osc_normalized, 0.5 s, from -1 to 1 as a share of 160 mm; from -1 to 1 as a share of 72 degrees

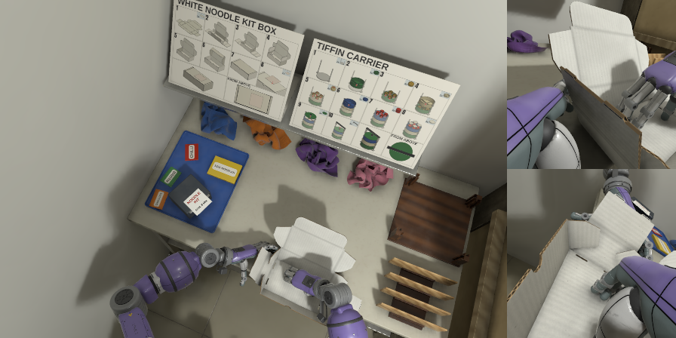R 513 4 816, 2 2 -100, 7 100 2, 92, tips 12 -6 125, 21 102 126, 4 100 125, -12 104 122. L 494 154 824, -15 -70 -70, -96 26 -5, 96, tips 15 36 106, 24 -138 96, 4 -130 108, -13 -131 105. Base. Camera 276 47 2332, 33 20 -92, 50 -86 -1

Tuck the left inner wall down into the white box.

[0.000, 0.000, 0.000, 0.000, 0.000, 0.000, -0.99, 0.000, 0.000, 0.000, 0.000, 0.000, 0.000, 0.000, 0.000, 0.000, 0.000, 0.000, 0.000, 0.120, -0.200, 0.027, -0.160, 0.072, 0.030, -1.00, 0.000, 0.000, 0.000, -0.016, 0.050, 0.064, 0.000, 0.000, 0.000, 0.000, 0.000, 0.000, 0.000, 0.000, 0.000]
